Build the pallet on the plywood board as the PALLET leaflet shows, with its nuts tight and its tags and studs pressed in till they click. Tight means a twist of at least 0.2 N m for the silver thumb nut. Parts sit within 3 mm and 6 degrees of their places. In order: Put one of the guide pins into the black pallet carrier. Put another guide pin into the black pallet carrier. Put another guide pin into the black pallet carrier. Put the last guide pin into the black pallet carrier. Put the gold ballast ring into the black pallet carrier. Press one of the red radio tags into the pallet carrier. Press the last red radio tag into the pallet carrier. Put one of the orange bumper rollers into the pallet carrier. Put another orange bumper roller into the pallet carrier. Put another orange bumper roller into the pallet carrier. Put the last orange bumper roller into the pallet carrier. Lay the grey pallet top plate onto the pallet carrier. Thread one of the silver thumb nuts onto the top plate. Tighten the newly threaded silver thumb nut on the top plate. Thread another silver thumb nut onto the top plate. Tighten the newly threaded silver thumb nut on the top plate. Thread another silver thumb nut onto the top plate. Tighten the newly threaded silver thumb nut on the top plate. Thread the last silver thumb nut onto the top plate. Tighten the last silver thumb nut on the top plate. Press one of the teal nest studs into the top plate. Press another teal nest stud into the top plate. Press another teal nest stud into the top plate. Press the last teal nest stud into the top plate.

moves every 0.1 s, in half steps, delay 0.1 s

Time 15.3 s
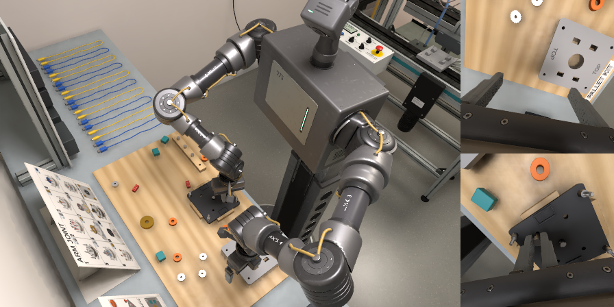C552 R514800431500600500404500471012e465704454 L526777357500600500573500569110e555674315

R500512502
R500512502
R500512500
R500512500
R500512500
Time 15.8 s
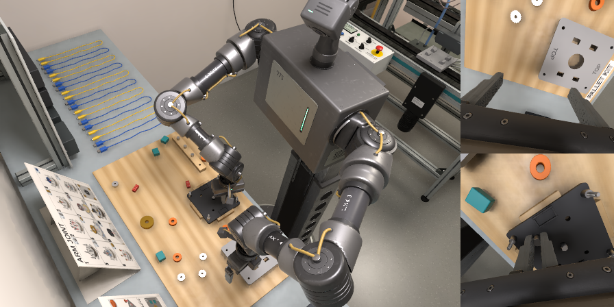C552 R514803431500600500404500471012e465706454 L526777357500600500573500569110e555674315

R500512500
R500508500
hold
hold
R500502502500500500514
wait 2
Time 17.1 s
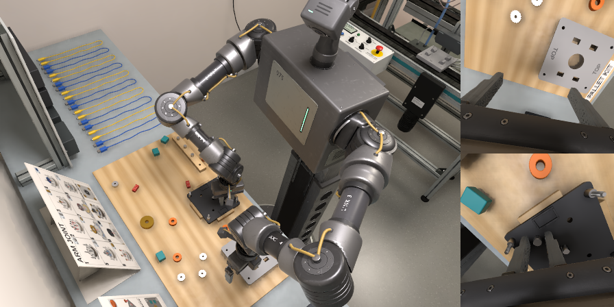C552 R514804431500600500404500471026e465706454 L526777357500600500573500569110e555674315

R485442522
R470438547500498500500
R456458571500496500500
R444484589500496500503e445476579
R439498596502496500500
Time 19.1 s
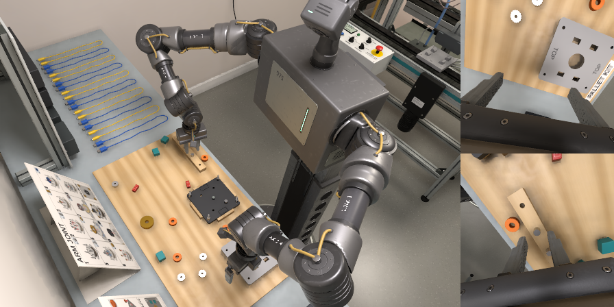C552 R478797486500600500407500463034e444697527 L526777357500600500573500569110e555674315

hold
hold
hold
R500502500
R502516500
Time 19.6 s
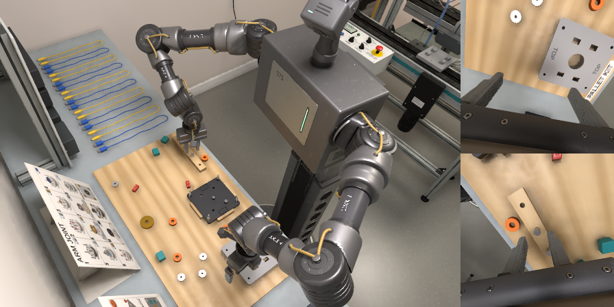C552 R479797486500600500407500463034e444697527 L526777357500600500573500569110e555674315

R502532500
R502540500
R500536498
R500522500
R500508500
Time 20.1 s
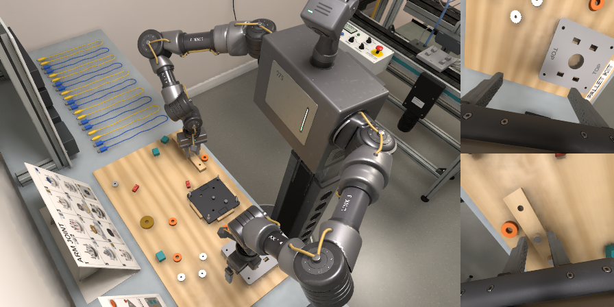C552 R479805486500600501407501463034e445703527 L526777357500600500573500569110e555674315

hold
R500500500500500502466
hold
hold
hold
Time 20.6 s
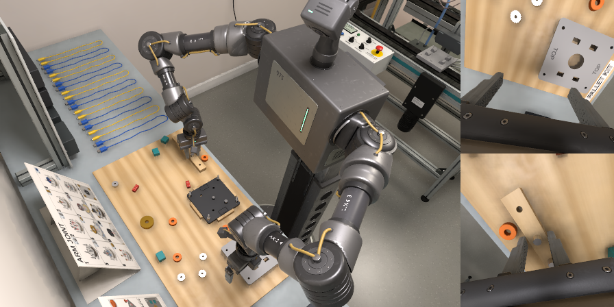C552 R479805486500600501407500463025e445703527 L526777357500600500573500569110e555674315

hold
hold
hold
hold
R500482500
R502460498
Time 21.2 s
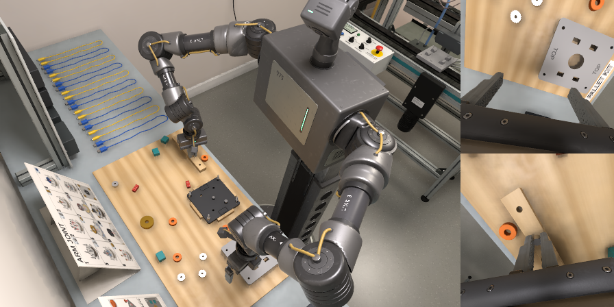C552 R479804486500600500407500463012e445703527 L526777357500600500573500569110e555674315

R505432493498496500500
R510418484500490498500e484440472
R523434462500480498500e484452434
R536460438502470500500
R542486427502464500500
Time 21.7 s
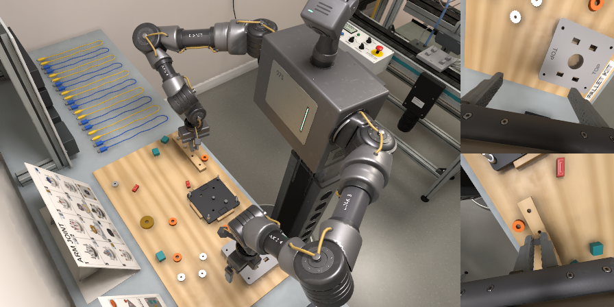C552 R483789479500600500413500451012e442692515 L526776357500600500573500569110e555674315

R544496425500462500500
R544500427500462500500
R544498429500462500500
R544498429500464500500
R544502429500464500500
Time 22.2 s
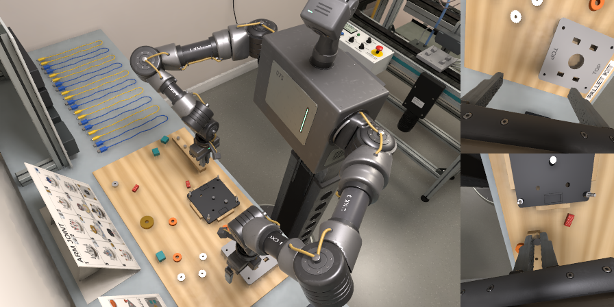C552 R493788462500600500431500427012e444694492 L526776357500600500573500569110e555674315

R544510427498464500500e533508408
R541520433498466500500
R526538456500476500500
R512552482
R502542498
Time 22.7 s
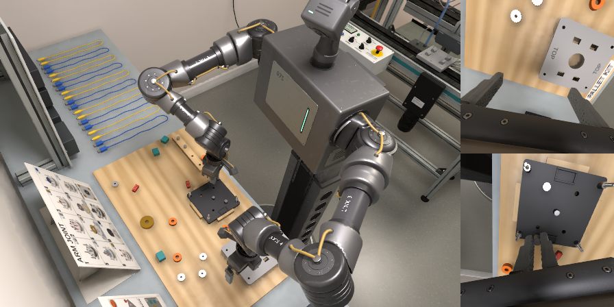C552 R502795446500600501453500412012e453701471 L526777356500600500573500569110e555674315

R498522502
R500506500
hold
hold
R500500500
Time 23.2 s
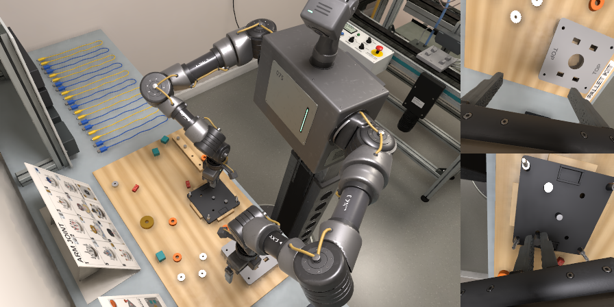C552 R502798447500600500453500412012e453703472 L526777357500600500573500569110e555674315

hold
hold
R498504500
R500508500
R500510500
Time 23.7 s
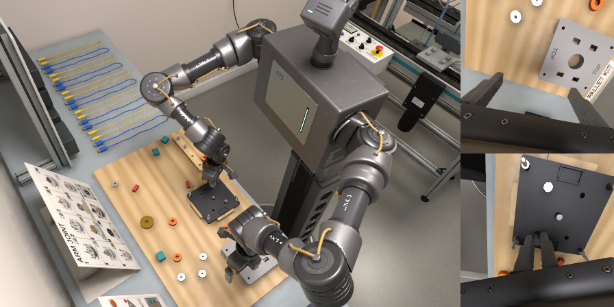C552 R502799447500600500453500412012e453704472 L526777357500600500573500569110e555674315

R500512500
R500512502
R500512502
R500512500
R500512500
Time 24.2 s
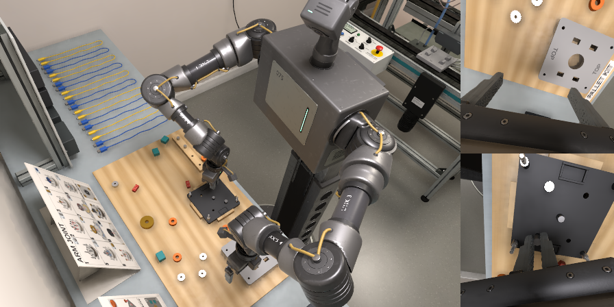C552 R502802447500600500453500412012e454707473 L526776357500600500573500569110e555674315

R500512500
R500512500
R500510500
R500506500
hold
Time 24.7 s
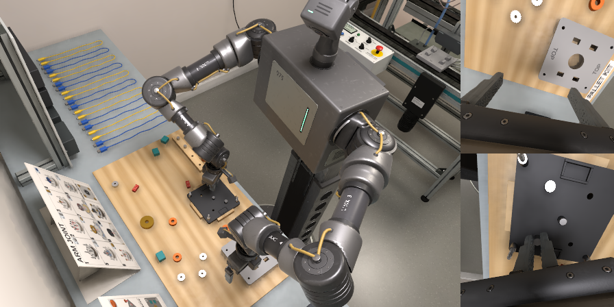C552 R502805447500600500453500412012e454708473 L526777357500600500573500569110e555674315

hold
R500502500500498500514
hold
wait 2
R500490500
R500474500
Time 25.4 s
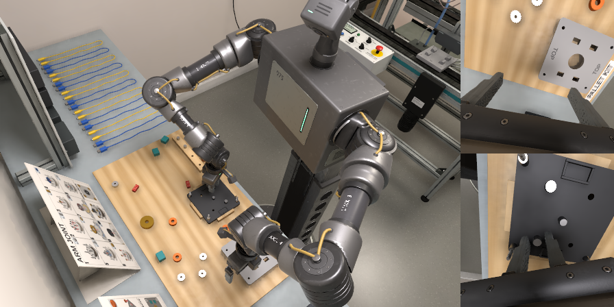C552 R502805447500600500454500411026e454708473 L526777357500600500573500569110e555674315

R495454509500502500500
R487436524500506500500
R470442547500512500500
R455466569500516500500
R446490587500520500503
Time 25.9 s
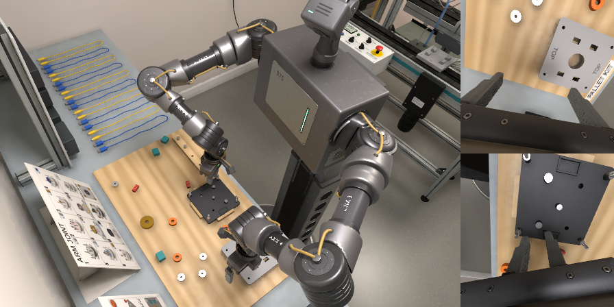C552 R499793451500600500450500413026e450700477 L526777356500600500573500569110e555674315

R443500593500520500500e467488624
R442502591500520500505e475484631
R444500589500520500500e485484636
R444500587500520500500e494482640
R444500589500520500500
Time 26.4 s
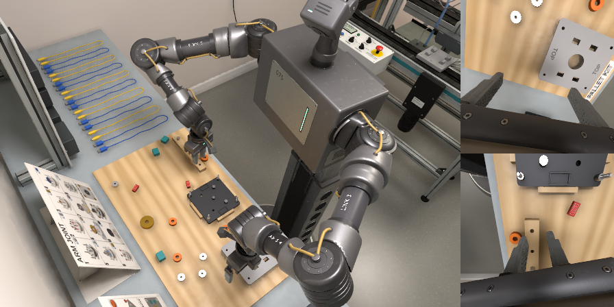C552 R485792473500600499435499424031e442696508 L526776357500600500573500569110e555674315

R444502589500520500500
R446506587500520500500
R457514569502516500503
R475526540502510500500
R490526514500504500500
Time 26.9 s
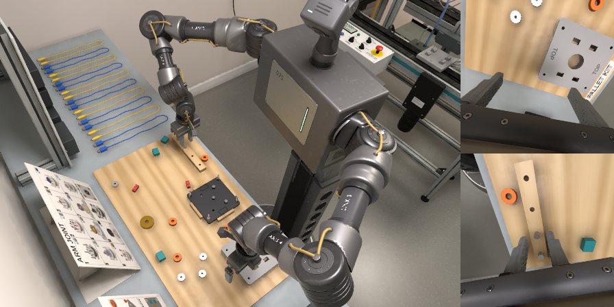C552 R471794496500600500423500436033e447693543 L526776357500600500573500569110e555674315

R496514503
hold
R500500500
hold
hold
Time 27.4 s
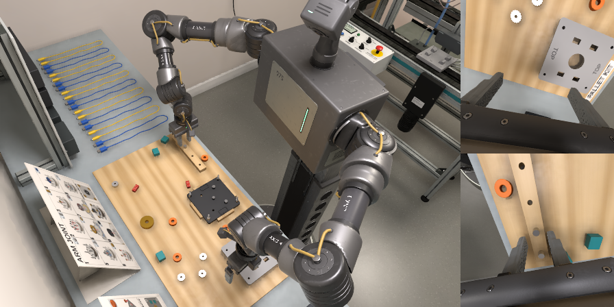C552 R470797496500600500422500437034e448694544 L526777357500600500573500569110e555674315

hold
hold
hold
R502516500
R504532501
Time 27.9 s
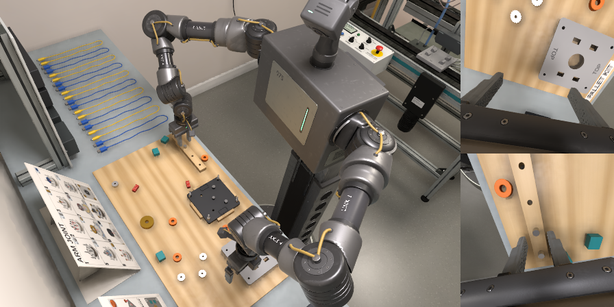C552 R470797496500600500422500437034e448695543 L526777357500600500573500569110e555674315

R504540501
R500536500e503520490
R500522500
hold
hold
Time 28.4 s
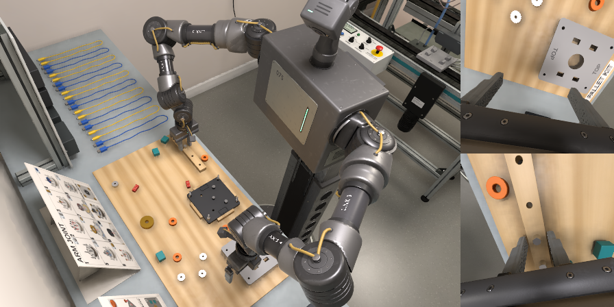C552 R470805497500600500423500437034e448699542 L526777357500600500573500569110e555674315

R500498500500500500466
hold
hold
R500500500
hold
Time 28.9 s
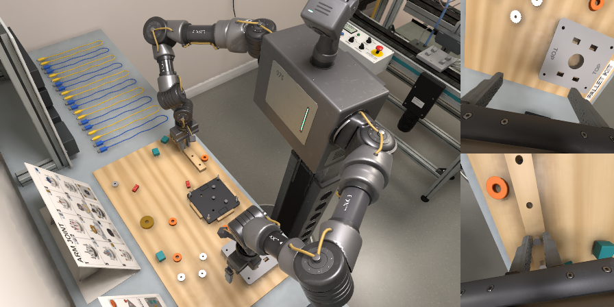C552 R470805497500600500423500437013e448699542 L526777357500600500573500569110e555674315

hold
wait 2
R500482500
R502460498
R505432489500498500500
R511418476500496500500
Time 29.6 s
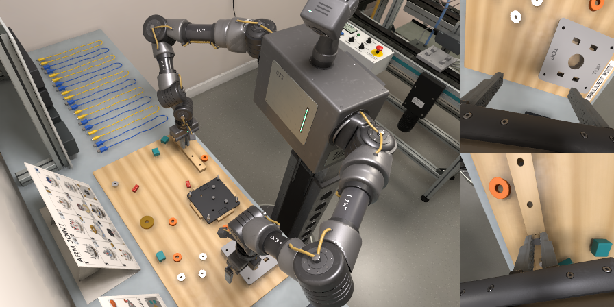C552 R470801497500600500423500437012e448697543 L526777357500600500573500569110e555674315

R523434448502492500500
R535462418502488500500e468484379
R542486401502484500500e473500352
R544496397502484500500e484508351
R544500399500484500500e497510357
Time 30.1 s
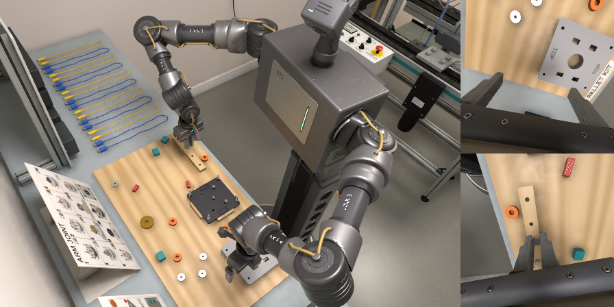C552 R478788479500600500429500430012e442691515 L526777357500600500573500569110e555674315

R544500399498484500500
R544500401498484500500
R544500401500486500500
R544500397500486500500
R544500397500484500500
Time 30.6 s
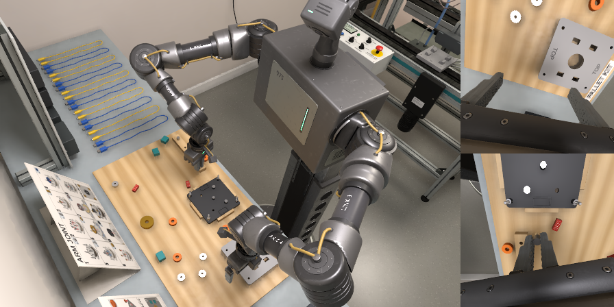C552 R488788456500600500438500422012e445693488 L526776357500600500573500569110e555674315

R544500399500484500500
R544500399498484500500
R543506403498484500500e550500410
R540518411498486500500
R526538440500490500500
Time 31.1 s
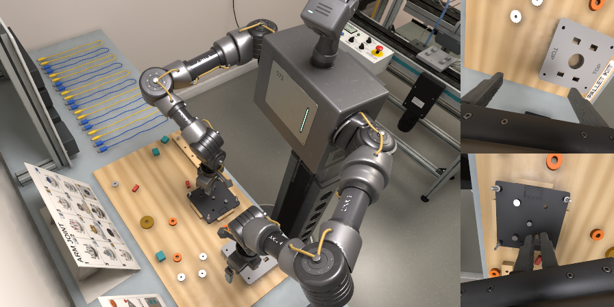C552 R500789428500600500451500413012e458694459 L526776357500600500573500569110e555674315

R512554472
R501544494
R498522502
R498506502
hold
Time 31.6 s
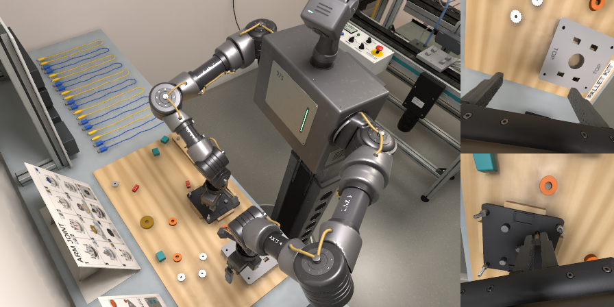C552 R502798422500600500453500412012e462700456 L526776357500600500573500569110e555674315

hold
hold
hold
hold
R500504502
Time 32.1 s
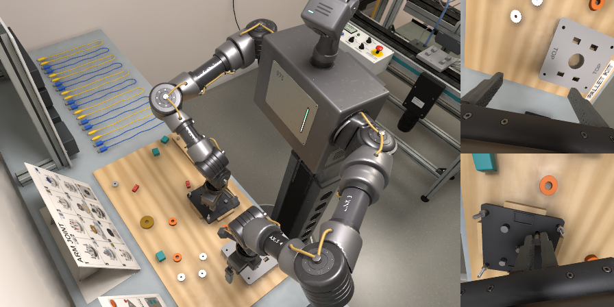C552 R503799422500600500453500412012e462701456 L526777357500600500573500569110e555674315

R500506500
R500510500
R500512500
R500512502
R500512502
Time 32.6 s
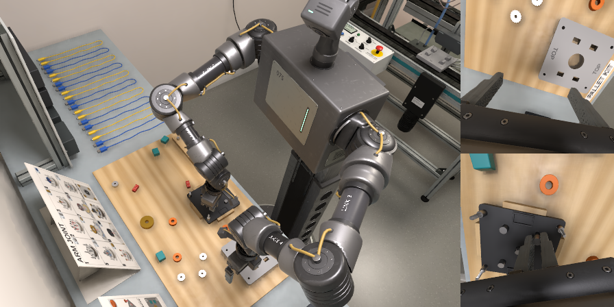C552 R502801422500600500453500412012e462702456 L526777357500600500573500569110e555674315

R500512500
R500512500
R500510500
R500512500
R500510500
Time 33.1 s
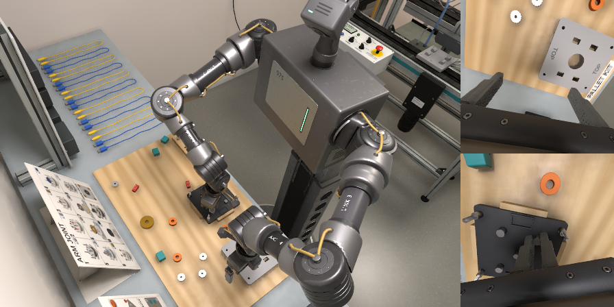C552 R502804422500600500453500412012e463705457 L526777357500600500573500569110e555674315

hold
hold
R500502500500500500514
R500502500500500500510
hold
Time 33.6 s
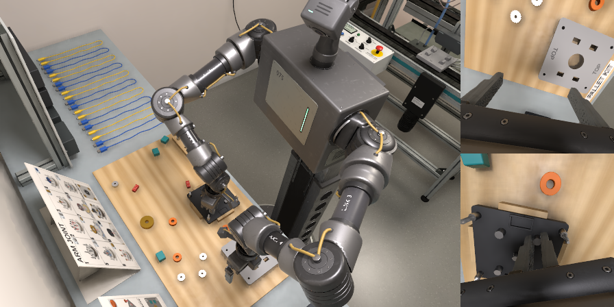C552 R502805422500600500453500412021e463705457 L526777357500600500573500569110e555674315

hold
hold
hold
R500498500
hold
R500500500500500500503
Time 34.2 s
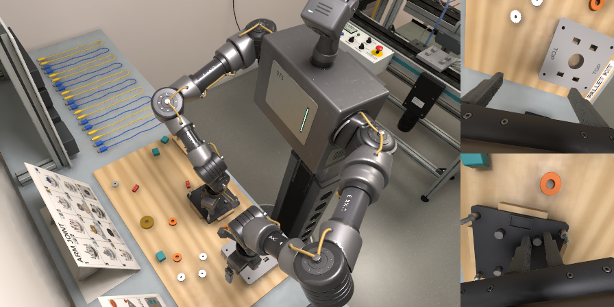C552 R502805422500600500453500412022e463705457 L526777357500600500573500569110e555674315

hold
R500492502
R500472502
R495452511500504500500
R485440535500510500500
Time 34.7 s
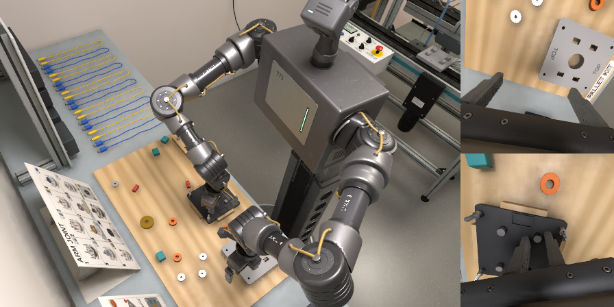C552 R502800423500600500453500412025e462702457 L526777357500600500573500569110e555674315

R471444565500520500500
R459466591500526500503
R452490604500530498500
R447500609500532500500
R449502608500532500500
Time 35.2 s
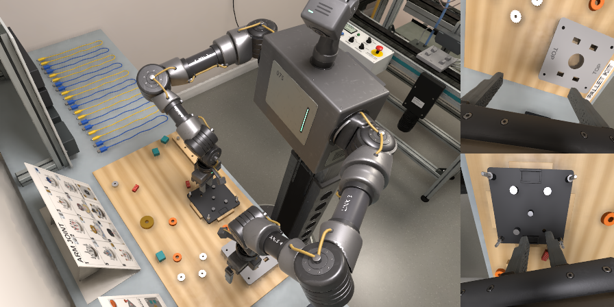C552 R492792444500600500434500425028e449696478 L526777357500600500573500569110e555674315

R451500608500532500500
R451500608502532500500e472490625
R451500606502532500500e480484626
R451500608500532500504e490484637
R449500610500534500500
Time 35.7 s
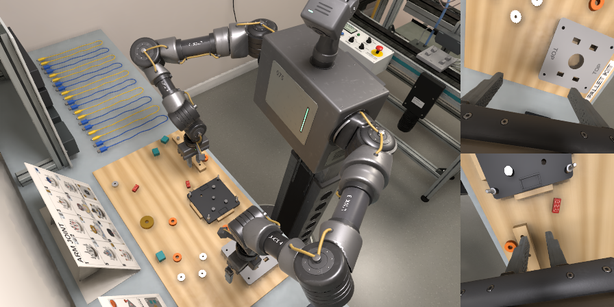C552 R479792472500600500415500447028e442694511 L526777357500600500573500569110e555674315

R451500608500532500500
R451500608500532500500
R451500608500532500500
R451502606500532500500
R457508593500528500500e544482607
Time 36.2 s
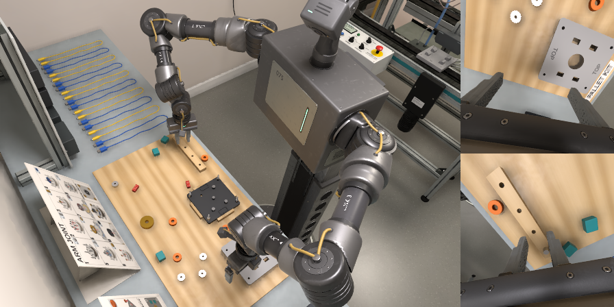C552 R466792499500600500404500473032e449690548 L526776357500600500573500569110e555674315

R472524561500518500500
R484530531502510500500
R493522509
hold
hold
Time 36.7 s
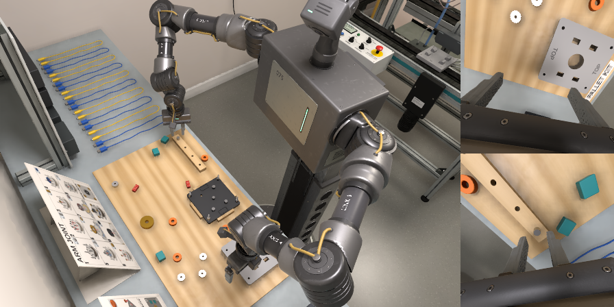C552 R462797508501600500402501482032e453691556 L526777357500600500573500569110e555674315

hold
hold
hold
R502516500498500502500
R502530500
